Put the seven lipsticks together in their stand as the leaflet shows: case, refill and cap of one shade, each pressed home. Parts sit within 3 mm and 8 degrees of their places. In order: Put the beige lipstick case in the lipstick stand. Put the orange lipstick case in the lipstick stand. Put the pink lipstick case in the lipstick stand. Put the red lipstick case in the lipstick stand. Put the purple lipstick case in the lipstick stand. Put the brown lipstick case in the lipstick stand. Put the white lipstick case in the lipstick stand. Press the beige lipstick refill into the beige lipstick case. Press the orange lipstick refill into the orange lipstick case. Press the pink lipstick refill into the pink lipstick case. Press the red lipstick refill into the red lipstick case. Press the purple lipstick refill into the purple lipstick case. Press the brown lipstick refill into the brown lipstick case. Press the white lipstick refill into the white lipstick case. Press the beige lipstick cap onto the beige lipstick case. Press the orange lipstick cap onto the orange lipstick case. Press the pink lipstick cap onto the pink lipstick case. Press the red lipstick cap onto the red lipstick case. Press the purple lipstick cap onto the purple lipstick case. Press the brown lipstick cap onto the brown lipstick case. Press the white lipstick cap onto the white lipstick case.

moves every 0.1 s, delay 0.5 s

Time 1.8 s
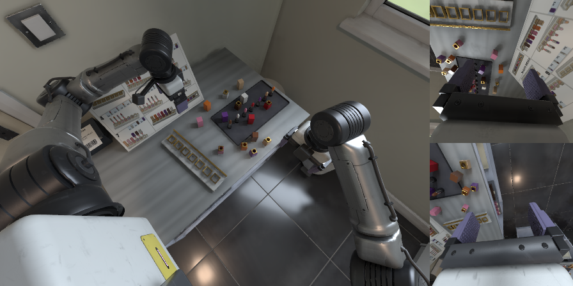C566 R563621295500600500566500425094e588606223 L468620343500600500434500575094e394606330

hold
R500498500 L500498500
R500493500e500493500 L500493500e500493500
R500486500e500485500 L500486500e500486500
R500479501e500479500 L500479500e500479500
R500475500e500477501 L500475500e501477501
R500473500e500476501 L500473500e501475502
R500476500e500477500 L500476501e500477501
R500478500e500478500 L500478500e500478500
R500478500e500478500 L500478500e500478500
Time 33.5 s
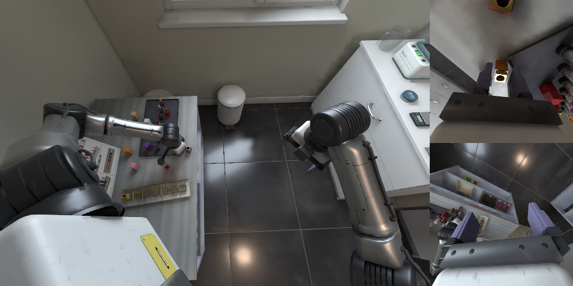C566 R562621294500600500565500424094e586606222 L456707329500600499422500562035e388618319

L500500500500500499483
hold
hold
hold
hold
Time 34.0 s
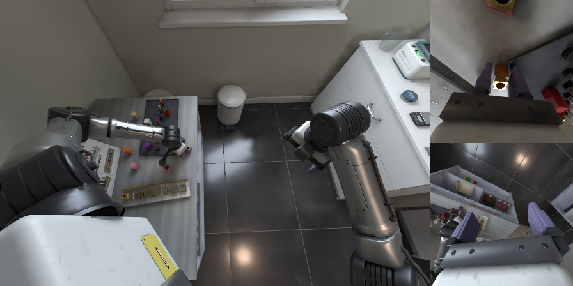C566 R562621294500600500565500424094e586606222 L456711329500600499422500562035e389620318

hold
hold
hold
hold
L500500500500500500490
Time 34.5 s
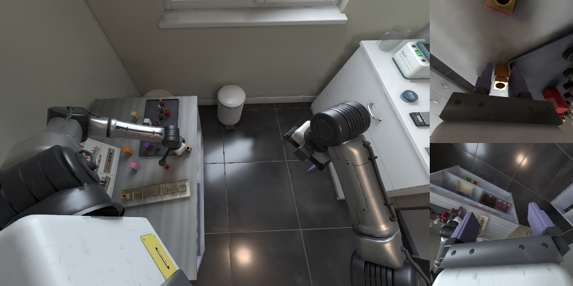C566 R562621294500600500565500424094e586606222 L456711329501600499422501562028e389620318

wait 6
L500496499
L499490499
L499480499
L498471497
L494465491500503501500
L488465484500506501500
L481475475500509500500
L476486468500512500500
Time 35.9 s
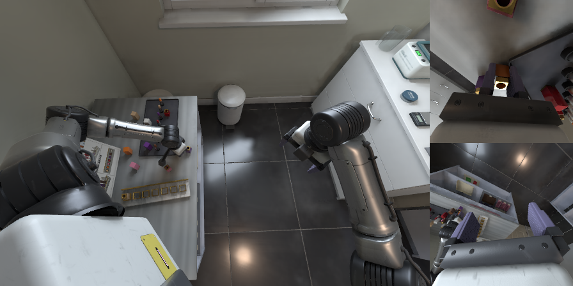C566 R562621294500600500565500424094e586606222 L456709329500600499422501562024e388619319

L473494464500514500500
L472497464500514500500
L470499465500514500500
L469500465499514500500
L469500465499515500500
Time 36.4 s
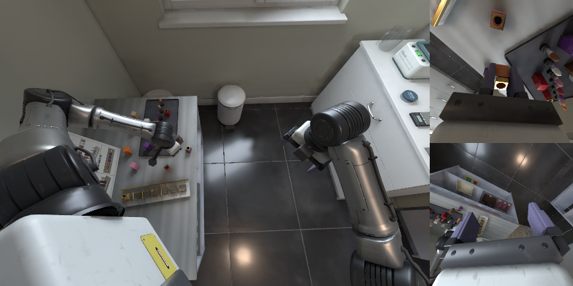C566 R562621294500600500565500424094e586606222 L452693323500600500426500568024e382605324

L469499467500515500500
L470499467500514500500
L471499466500514501500
L471500463500514501500
L470501462500513500500
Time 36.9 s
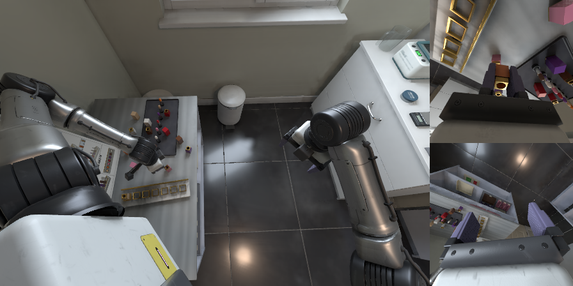C566 R562621294500600500565500424094e586606222 L437692305500600500446500584024e377594324

L473507466499512500500
L478514473499510500500
L487520484500506500500
L494521492
L499517499500501500500
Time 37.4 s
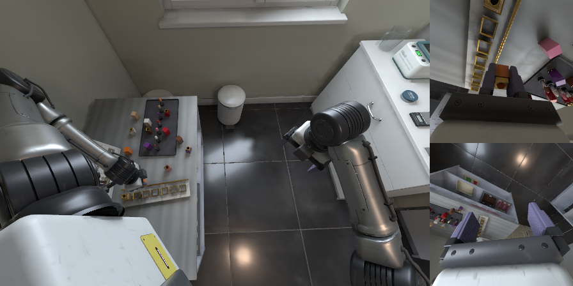C566 R562621294500600500565500424094e586606222 L422691287500600500469500595024e373590322

L500511500
L500505500
hold
hold
hold
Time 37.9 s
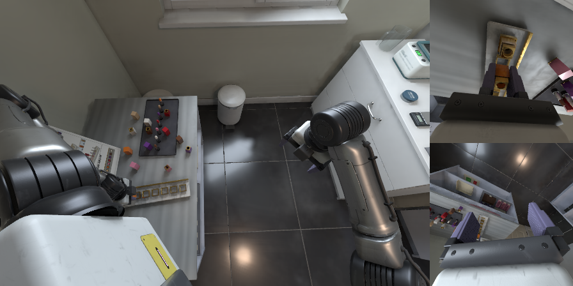C566 R562621294500600500565500424094e586606222 L412699275500600500483500599024e368595314

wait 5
L500500501
L501501503
L501502504
L501503503
L500503501
L500504500
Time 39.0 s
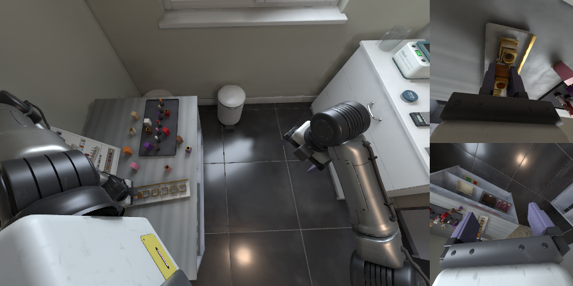C566 R562621294500600500565500424094e586606222 L412702275500600500484500599024e368597312

L500505500
L500506500
L500505500
L499506501501500500500
L499505501
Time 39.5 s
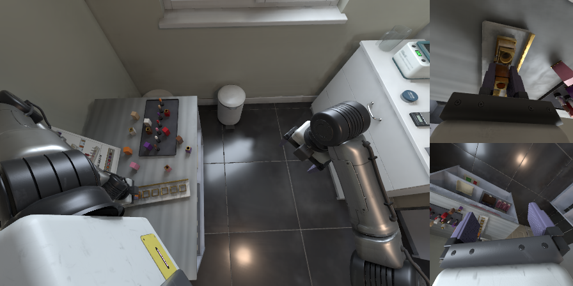C566 R562621294500600500565500424094e586606222 L412703276500600500484500599024e368598312

L500504500
L500503500
L500503501
L500500500
hold
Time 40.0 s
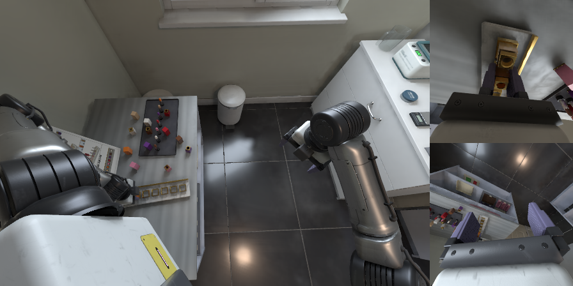C566 R562621294500600500565500424094e586606222 L412705276500600500484500599024e368600311

hold
hold
hold
hold
L500500500500500500514
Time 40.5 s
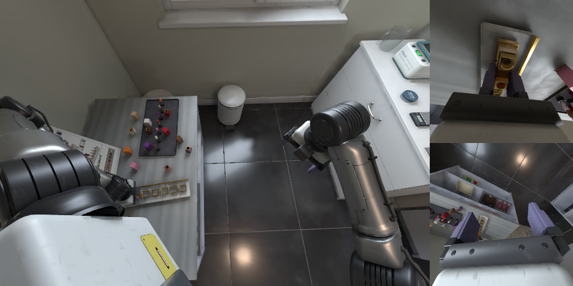C566 R562621294500600500565500424094e586606222 L412706276500600500484500599024e368600310

L500500500500500500512
hold
hold
hold
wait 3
L500496500
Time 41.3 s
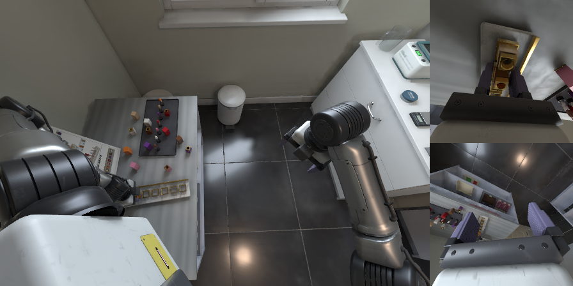C566 R562621294500600500565500424094e586606222 L412706276500600500484500599036e368600310

L500491500
L501484501
L503478502
L509472508500496500500
L516470515500491500500
L523479523500487500500
L527490527500484500500
L530496529500483500500
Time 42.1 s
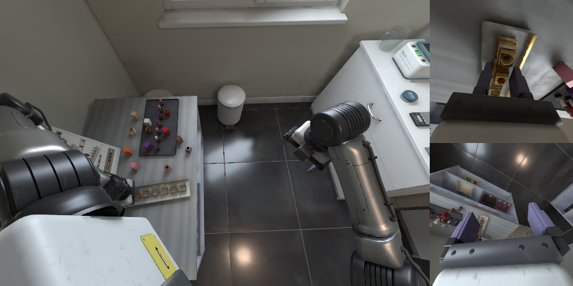C566 R562621294500600500565500424094e586606222 L413703276500600500484500599036e368598312

L531497530500482500500
L531498532500482500500
L531500532500483500500
L530502531500483500500
L529506530500483500500
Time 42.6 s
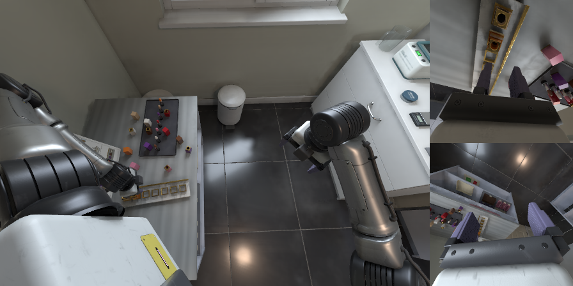C566 R562621294500600500565500424094e586606222 L421691285500600500467500595036e372591320

L524515525500486499500
L519525518500490499500
L510530509500495500500
L503530502
L499525500
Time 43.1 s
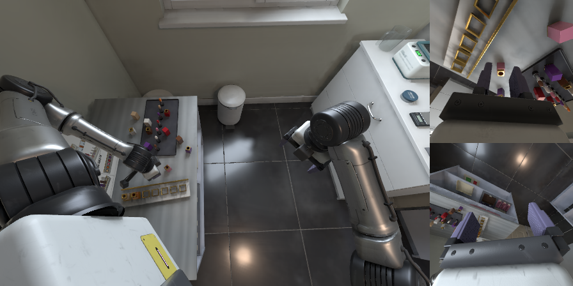C566 R562621294500600500565500424094e586606222 L437691301499600500440500580036e375596322

L499520500
L500514500
L500510500
L499505500
L499502500
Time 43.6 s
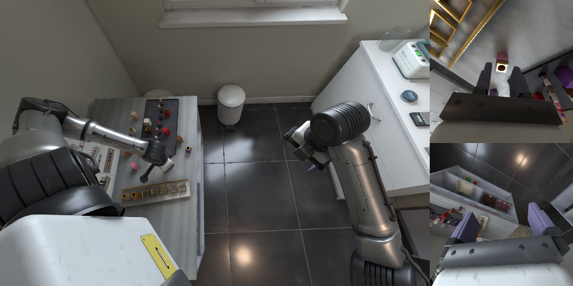C566 R562621294500600500565500424094e586606222 L445703309500600499428500569036e378610316

hold
L500501500500500500481
hold
L500500500
hold
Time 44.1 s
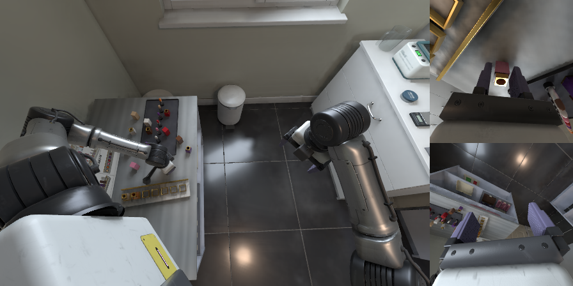C566 R562621294500600500565500424094e586606222 L445710309500600500428500570036e379615313

hold
hold
hold
hold
L501495500500500500490
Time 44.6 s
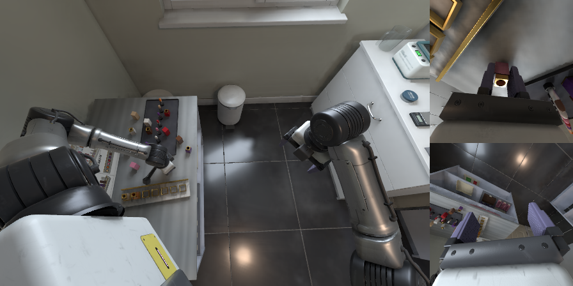C566 R562621294500600500565500424094e586606222 L445710309500600500428500570024e380615313

L501488499
L501478500
L499469499
L495464493500504500500
L491465485500509500500
L486475477500514500500
L482487472500517500500
L479495470500518500500
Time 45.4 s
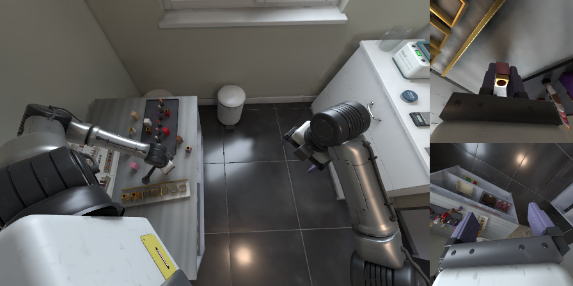C566 R562621294500600500565500424094e586606222 L445705308500600500428500569024e379612315

L478499470500518500500
L479501471500517500500
L480502471500517500500
L481503471500517501500
L482505474500515501500
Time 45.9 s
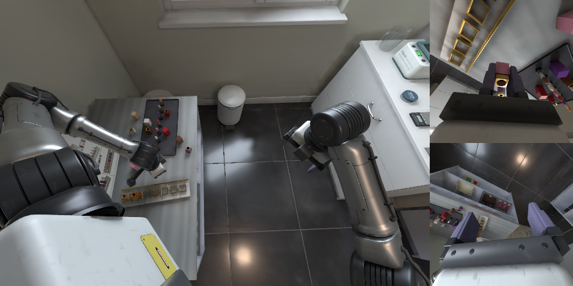C566 R562621294500600500565500424094e586606222 L440691300500600500442500581024e376599321

L486509479499512500500
L488514484499510500500
L493516491500506500500
L497516496
L500514500
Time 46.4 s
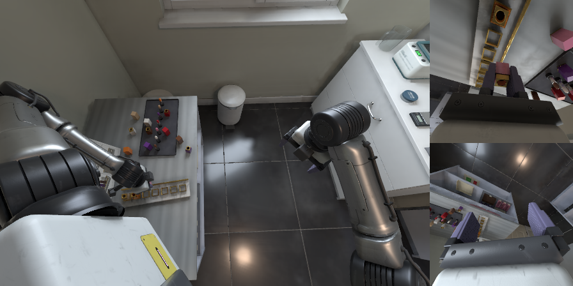C566 R562621294500600500565500424094e586606222 L429691285500600501470499595024e372597318

L500511500
L499506500
L499503500
hold
hold
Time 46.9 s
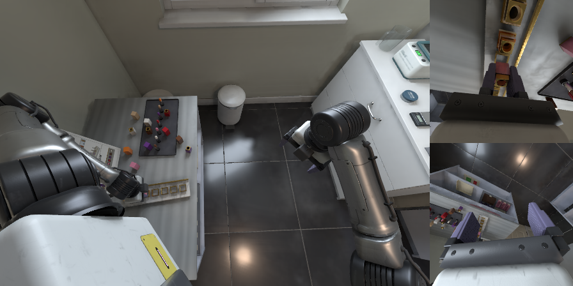C566 R562621294500600500565500424094e586606222 L424698278500600500484500599024e370601313

hold
L500500499
L499501499
L499502499
L500503500
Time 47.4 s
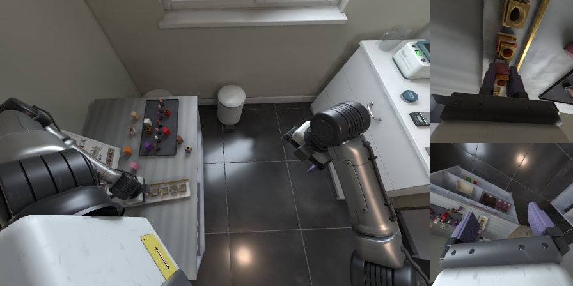C566 R562621294500600500565500424094e586606222 L424701278500600500484500599024e370603311

L500504500
L500505500
L500505500
L500500500
hold
hold
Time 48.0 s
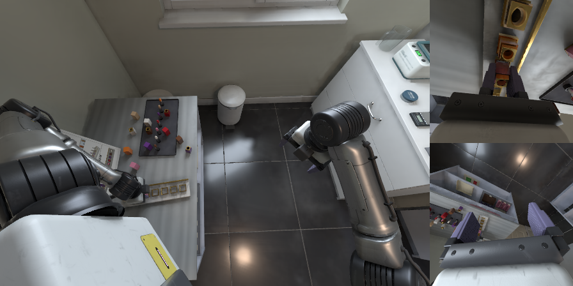C566 R562621294500600500565500424094e586606222 L424702277500600500484500599024e370604311

hold
hold
hold
hold
hold
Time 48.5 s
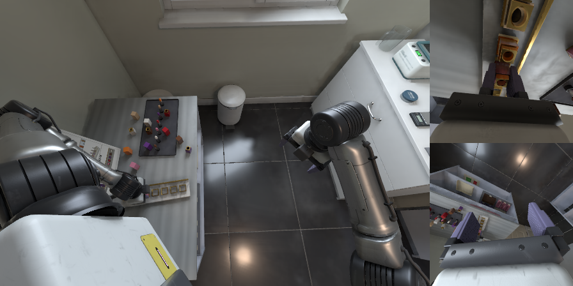C566 R562621294500600500565500424094e586606222 L424703277500600500484500599024e370604310

L500500501
L500501501
L500503501
L500505500
L501506500
L500505501
L500504501
L499503501
L500500500
L500500501
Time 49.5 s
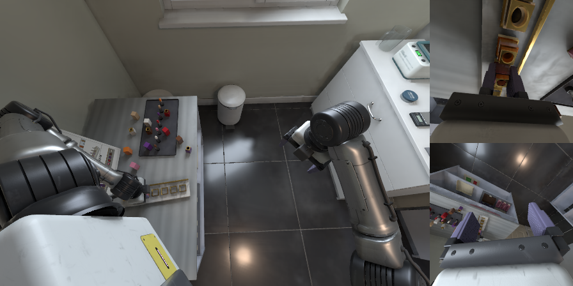C566 R562621294500600500565500424094e586606222 L424705278500600500484500599024e370605310

hold
hold
hold
hold
L500500501500500500521
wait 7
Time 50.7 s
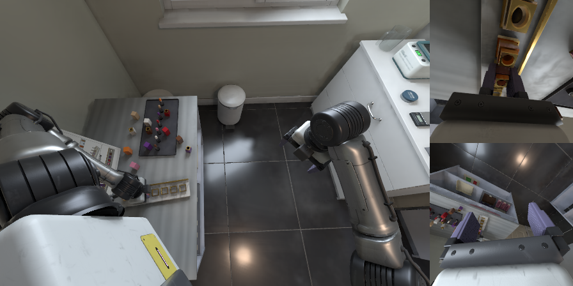C566 R562621294500600500565500424094e586606222 L424706278500600500484500599024e370606309

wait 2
L499496500
L499490499
L500481500
L501474502
L502468510500501500500
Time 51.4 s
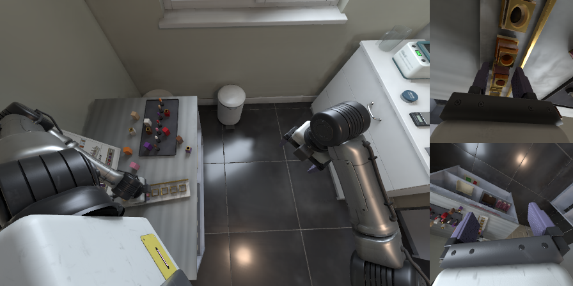C566 R562621294500600500565500424094e586606222 L424706278500600500484500599045e370606309

L502467521500502500500
L504477535500502500500
L505490545500502500500
L505499548500502500500
L503501548500502500500
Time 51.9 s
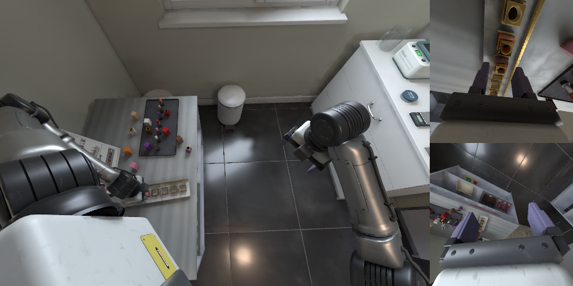C566 R562621294500600500565500424094e586606222 L424697278500600500484500599045e370601313

L504502547500502500500
L507502547500503500500
L508502547
L507501547501502500500
L506499549501503500500
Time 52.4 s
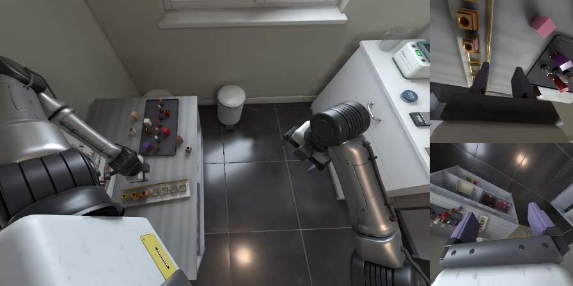C566 R562621294500600500565500424094e586606222 L426689298500600500488500599045e376585327

L506499549500503500500
L506499548500502500500
L506499547500502500500
L505499547500502500500
L505499549500502500500
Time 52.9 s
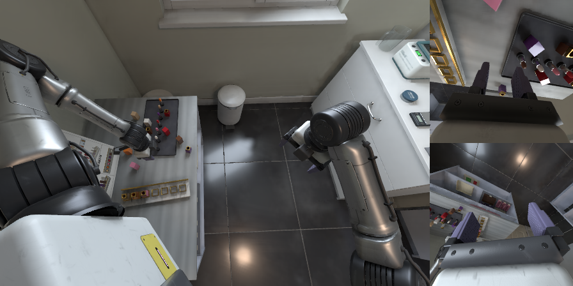C566 R562621294500600500565500424094e586606222 L429690323500600500492500600045e381579332

L505500548501503500500
L505500548501503500500
L505500547500502500500
L506499548500502500500
L506501547501503500500
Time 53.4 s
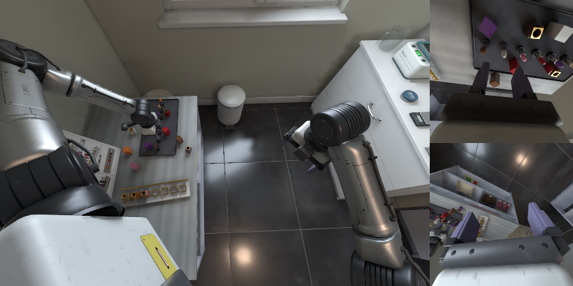C566 R562621294500600500565500424094e586606222 L432689348500600500496500600045e382579334

L506506544
L506516537501502500500
L505525528
L503530514
L501530504
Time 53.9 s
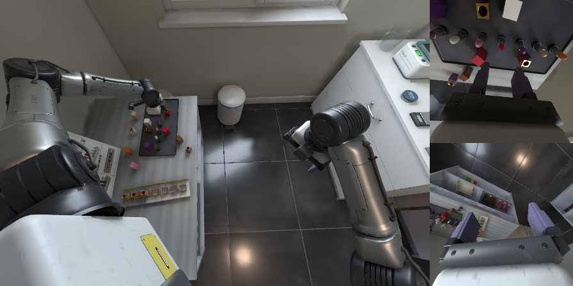C566 R562621294500600500565500424094e586606222 L435689373500600500500500600045e384590333

L500527500
L501522500500500501500
L501516500
L499511500
L498506500
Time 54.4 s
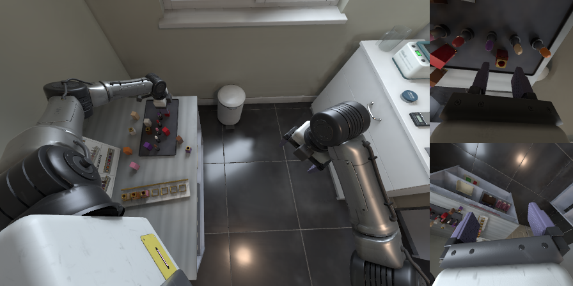C566 R562621294500600500565500424094e586606222 L437699387501600500502500600045e395608332

hold
hold
L500500500500500500473
hold
hold
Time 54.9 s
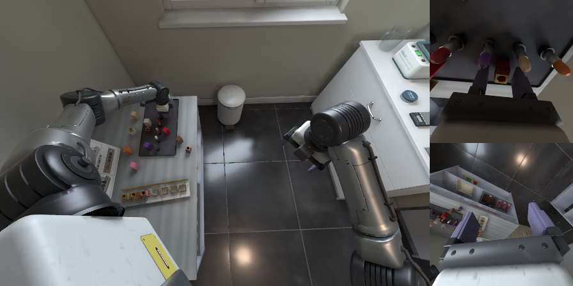C566 R562621294500600500565500424094e586606222 L437709387500600500503500600045e400616330

hold
hold
hold
hold
hold
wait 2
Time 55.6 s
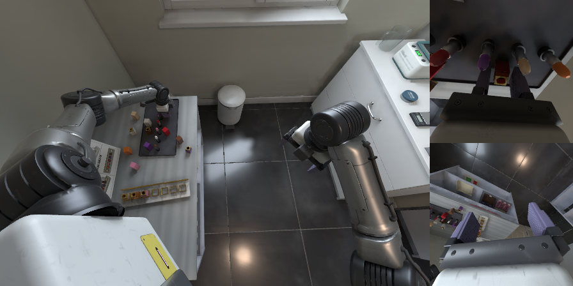C566 R562621294500600500565500424094e586606222 L437709387500600500503500600033e401616330

L500495500500500500490
L500488500
L499477500
L499469499
L499465492
L500467482500499500500
L500478469
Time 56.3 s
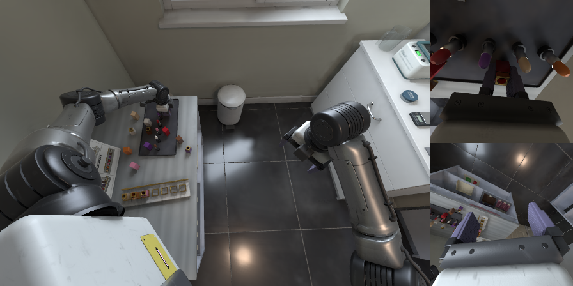C566 R562621294500600500565500424094e586606222 L437708387500600500502500600024e400616330

L499489459499498499500
L499497452499497499500
L499500449
L499501448499498500500
L498501448499498500500
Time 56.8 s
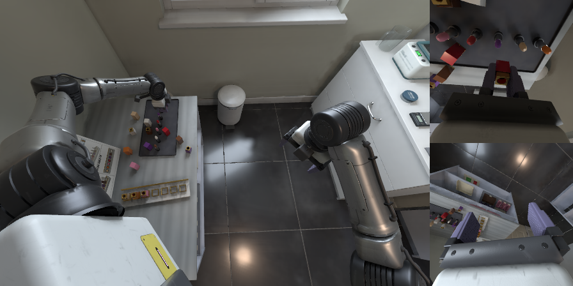C566 R562621294500600500565500424094e586606222 L437692382499600501502499600024e391603332

L498500449500497500500
L499500449500497500500
L500501450
L502502451499498500500
L502501453499497500500
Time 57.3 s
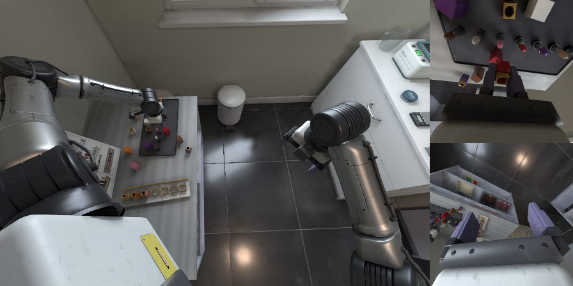C566 R562621294500600500565500424094e586606222 L436690357500600500498500600024e383589332

L501500454500497500500
L500500454500498500500
L499501453500498500500
L498502452500498500500
L497502452500498500500
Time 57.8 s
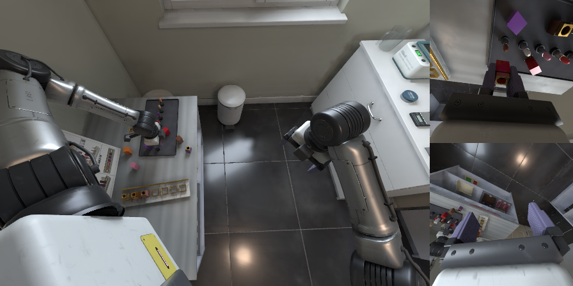C566 R562621294500600500565500424094e586606222 L436691331500600500493500600024e381584331

L496500452499497500500
L497499451
L499500454500498500500
L501504458500498500500
L501510467500498500500
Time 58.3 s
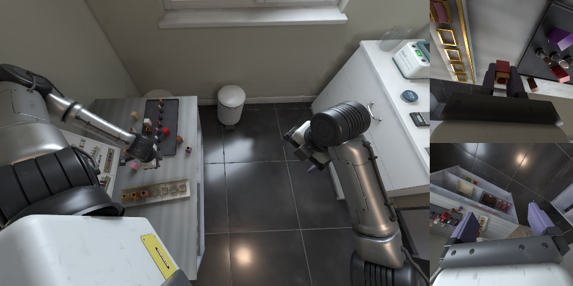C566 R562621294500600500565500424094e586606222 L436691307500600501489499599024e377590326

L501516477
L500519489
L501518497
L501514502
L500510502
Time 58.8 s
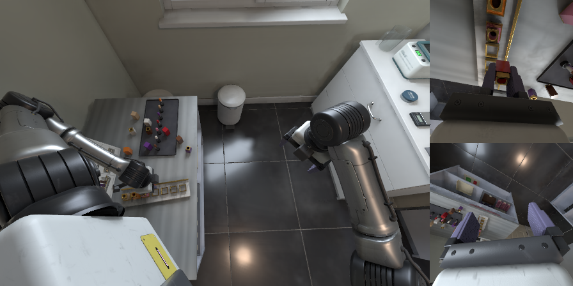C566 R562621294500600500565500424094e586606222 L435692284500600500485500599024e372602315

L500505500
L500503499
L500501499
hold
hold
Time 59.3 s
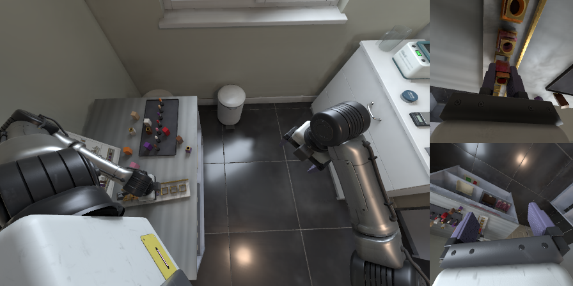C566 R562621294500600500565500424094e586606222 L436700280500600500485500599024e372610307

L499500500
L498500500
L497501500
hold
L499502499
L500503499
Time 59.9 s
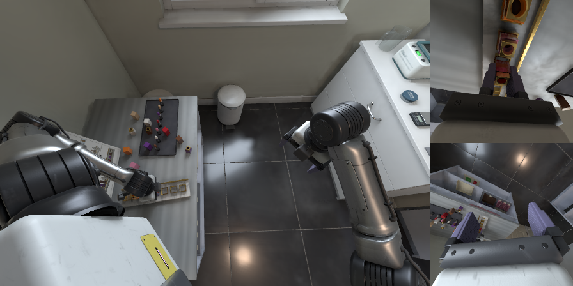C566 R562621294500600500565500424094e586606222 L435702280500600500485500599024e372611306

L500504499
L500505501
L499506501
L499506500
L499505499
